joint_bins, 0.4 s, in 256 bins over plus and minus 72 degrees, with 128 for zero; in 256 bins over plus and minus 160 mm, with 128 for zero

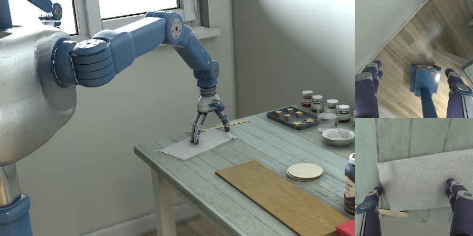R joints 101 13 53 -4 -46 -155, 654 -353 21, 1 -1 -100, -81 59 -1, 126, tips 0 -74 145, 12 74 146, -12 74 146. L joints 128 0 67 0 -60 90, 659 225 229, 0 0 -100, 0 -100 0, 126, tips 0 75 145, 12 -74 147, -12 -74 147. Torso joints 728. Camera -1117 -874 759, 88 32 -34, 31 -95 -8

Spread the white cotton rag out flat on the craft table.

129 130 114 130 112 124 255 128 128 128 128 128 128 128 128 128 128 128 128 128 128 128 255 128 128 128 128 128 128 128 128 128 128
